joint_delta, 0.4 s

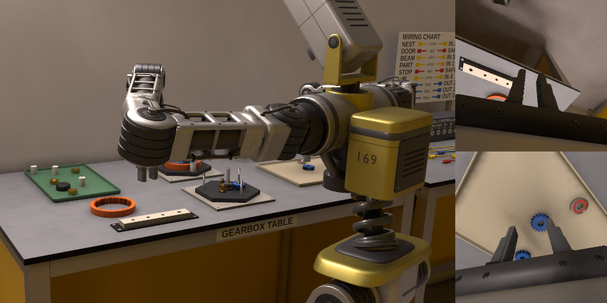R joints 85 70 -90 82 -91 85 -28, 454 -455 905, -1 0 -100, 64 -77 0, 48. L joints 113 82 -97 126 102 -101 42, 319 330 1021, 0 0 -100, 4 100 0, 20. Torso joints 397. Base. Camera -666 1165 1409, 65 -72 -25, -73 -68 4

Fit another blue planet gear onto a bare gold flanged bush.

R477497496457501473487500 B500500500
